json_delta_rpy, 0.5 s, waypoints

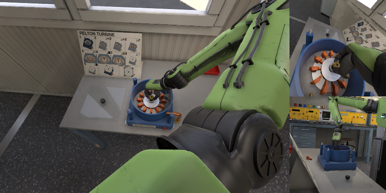R 373 -294 136, -3 3 -100, 95 33 -2, 16, tips 16 31 124, 25 62 126, 5 62 125, -10 41 57. Base. Head -37 57. Camera 106 -42 708, 43 -33 -84, -61 -80 0

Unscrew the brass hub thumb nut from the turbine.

{"arm": {"position": {"x": 0.5, "y": 0.8, "z": -3.1}, "rotation": {"roll": -1.7, "pitch": -1.7, "yaw": 20.9}, "grip": 0.03, "thumb": {"thumb_x": -0.7, "thumb_y": 16.3, "thumb_z": -5.9}, "index": {"index_x": -2.6, "index_y": -12.2, "index_z": -4.2}, "middle": {"middle_x": -0.1, "middle_y": -9.0, "middle_z": -4.0}, "ring": {"ring_x": 0.0, "ring_y": 1.2, "ring_z": -1.5}}}
